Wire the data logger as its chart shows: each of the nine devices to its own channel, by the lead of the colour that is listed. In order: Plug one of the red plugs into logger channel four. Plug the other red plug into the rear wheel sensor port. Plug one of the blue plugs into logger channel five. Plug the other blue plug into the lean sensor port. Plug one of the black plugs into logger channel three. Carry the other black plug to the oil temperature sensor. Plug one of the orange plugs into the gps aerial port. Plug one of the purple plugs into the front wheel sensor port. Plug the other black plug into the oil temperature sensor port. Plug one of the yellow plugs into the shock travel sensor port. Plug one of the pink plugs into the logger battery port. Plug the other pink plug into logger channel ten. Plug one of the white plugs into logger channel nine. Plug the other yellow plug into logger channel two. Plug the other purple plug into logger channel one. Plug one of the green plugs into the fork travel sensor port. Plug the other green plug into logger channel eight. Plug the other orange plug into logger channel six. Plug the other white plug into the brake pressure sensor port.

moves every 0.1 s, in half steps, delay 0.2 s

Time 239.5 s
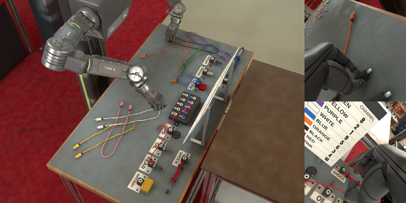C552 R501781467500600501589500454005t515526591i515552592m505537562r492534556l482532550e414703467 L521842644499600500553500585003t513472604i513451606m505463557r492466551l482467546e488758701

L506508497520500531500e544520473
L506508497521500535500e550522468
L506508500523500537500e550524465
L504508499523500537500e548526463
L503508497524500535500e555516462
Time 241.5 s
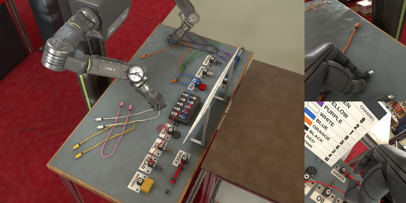C552 R501781467500600501589500454005t515526591i515552592m505537562r492534556l482532550e414703467 L522843643454585528553501585003t514472604i513451606m505463556r492466550l482466545e510764687

L500496500499500499500e506484503
L500482494
L506464480496500493500e516460510
L507452465494502489500
L511444441489504480500e517456511
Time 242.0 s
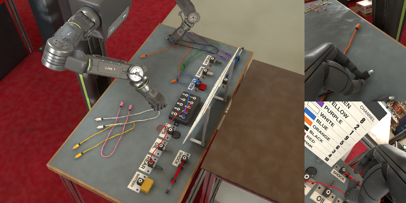C552 R501781467500600500589500454005t515526591i515552592m505537562r492534556l482532550e414702467 L522840642456586527553501585003t513472604i513451606m505463556r492466550l482466545e511761688

L510442422484506476500
L511446410480506472500
L514452404479506470500
L514460401477508469500t499493498
L514464398476508467500
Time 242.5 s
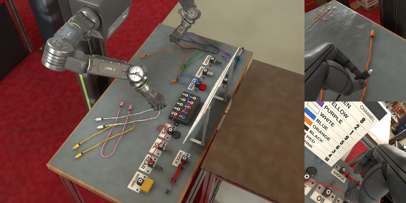C552 R501781467500600501589500454005t515526591i515552592m505537562r492534556l482532550e414703467 L526828625473595519557500583003t513472604i513451606m505463556r492466550l482466545e514755689

L514468395475508466500
L514470393473508467500
L513476391473508467500
L511480390473508467500
L513482391473508467500
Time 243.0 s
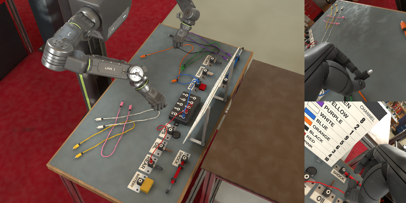C552 R501781467500600501589500454005t515526591i515552592m505537562r492534556l482532550e414703467 L530821602498600502562500579003t512472604i513451606m505463556r492466550l482466545e517760683

L513482391473508467500
L513486391472508466500
L511492390472508466500
L513496391470508467500
L513496391470508467500
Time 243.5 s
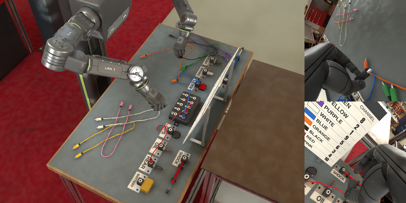C552 R501781467500600501589500454005t515526591i515552592m505537562r492534556l482532550e414703467 L534817577522596482566499575003t512472604i513451606m505463556r492466550l482466545e521770672

L511496393470508467500
L511496393470508467500
L513498394469508469500
L516502394469508469500
L510506394469508469500
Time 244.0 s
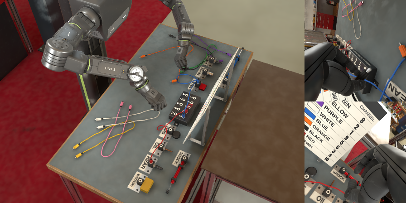C552 R501781467500600501589500454005t515526591i515552592m505537562r492534556l482532550e414703467 L537815552541582460571499571003t513472604i513451606m505463556r492466550l482466545e522779657

L506510393468508467500
L503516393468508467500
L504522391469508469500
L504532394468508470500
L503540398469508472500
